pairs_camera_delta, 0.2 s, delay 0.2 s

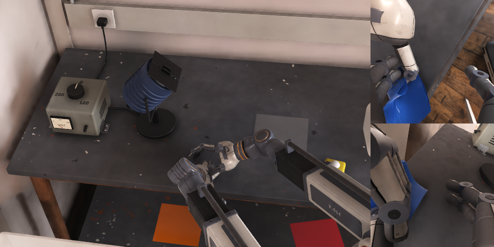R 33 136 1840, -88 31 36, -16 -90 40, 39, tips 0 -28 146, 12 28 146, -12 28 146. L 94 190 1776, 41 23 89, 35 86 -38, 99, tips 0 59 146, 12 -57 146, -12 -57 147. Camera 1453, -6 -69 -73

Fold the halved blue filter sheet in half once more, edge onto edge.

R: position x=-1 y=+1 z=+1 rotation rx=+0.1 ry=+0.1 rz=-0.2 grip=+2 thumb thumb_x=+0 thumb_y=-2 thumb_z=+0 index index_x=+0 index_y=+0 index_z=+0 middle middle_x=+0 middle_y=+0 middle_z=+0 | L: position x=-10 y=-12 z=-9 rotation rx=-0.1 ry=+0.7 rz=+0.6 grip=+9 thumb thumb_x=+0 thumb_y=+4 thumb_z=+0 index index_x=+0 index_y=-5 index_z=+0 middle middle_x=+0 middle_y=-6 middle_z=+0
